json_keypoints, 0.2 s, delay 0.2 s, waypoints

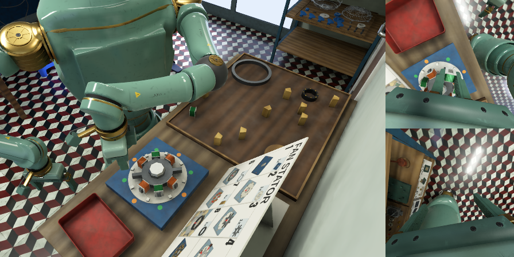R 247 -350 664, 0 0 -100, -50 -87 0, 110. L 446 -122 925, 0 0 -100, -95 30 0, 23. Base. Camera 863 -155 1491, -57 33 -75, 48 88 1
{"right": {"points": [247.3, -349.9, 783.6, 279.2, -293.4, 663.5, 214.6, -406.2, 663.6]}, "left": {"points": [445.8, -122.7, 1044.8, 425.4, -115.7, 924.8, 466.2, -128.5, 924.8]}, "base": [0.0, 0.0, 0.000]}

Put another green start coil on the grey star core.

{"right": {"points": [247.7, -350.5, 783.2, 279.6, -293.9, 663.2, 215.1, -406.8, 663.3]}, "left": {"points": [450.9, -142.3, 1014.8, 436.1, -137.4, 894.7, 467.3, -147.6, 894.9]}, "base": [0.2, -0.1, 0.000]}
